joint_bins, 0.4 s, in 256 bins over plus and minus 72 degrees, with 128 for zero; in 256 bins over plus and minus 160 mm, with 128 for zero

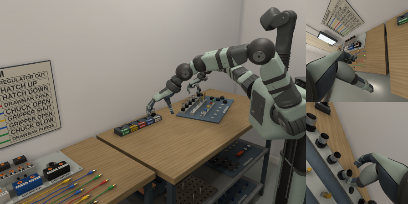R joints 140 72 -65 34 -59 -30 -13, 300 -765 966, 0 0 -100, 96 -29 0, 44, tips 13 11 105, 20 67 105, 6 68 105, -8 34 55. L joints 153 1 31 91 31 -26 0, 569 71 1156, 0 0 -100, -100 0 0, 81, tips 13 10 103, 18 -89 104, 3 -89 105, -11 -90 102. Torso joints 741. Base. Camera 594 1081 1579, 1 -94 -35, -100 0 -3

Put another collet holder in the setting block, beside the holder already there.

128 129 129 127 128 127 128 138 128 128 128 128 128 128 128 128 128 128 128 128 128 128 128 128 128 128 128 255 128 128 128 128 128 128 128 128 128 128 128 128 128 128 128 128
